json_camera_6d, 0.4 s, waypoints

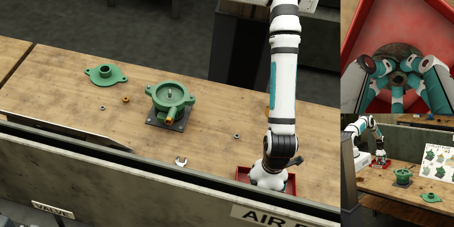R 277 239 1196, -1 65 76, -51 65 -56, 24, tips 0 -18 147, 19 -5 146, 12 17 146, -12 17 147, -18 -5 147. Base. Camera 1090, 1 -65 -76
{"arm": {"position": [0.277, 0.239, 1.196], "rotation": [0.863, 0.390, -0.321, -0.505, 0.655, -0.563], "gripper": 0.024, "thumb": [0.000, -0.018, 0.147], "index": [0.019, -0.005, 0.146], "middle": [0.012, 0.017, 0.146], "ring": [-0.012, 0.017, 0.147], "little": [-0.018, -0.005, 0.147]}, "base": [0.000, 0.000, 0.000]}

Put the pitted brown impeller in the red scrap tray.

{"arm": {"position": [0.277, 0.240, 1.197], "rotation": [0.863, 0.390, -0.321, -0.505, 0.656, -0.561], "gripper": 0.027, "thumb": [0.000, -0.021, 0.146], "index": [0.021, -0.006, 0.146], "middle": [0.013, 0.019, 0.146], "ring": [-0.013, 0.019, 0.146], "little": [-0.021, -0.006, 0.146]}, "base": [0.000, 0.000, 0.000]}
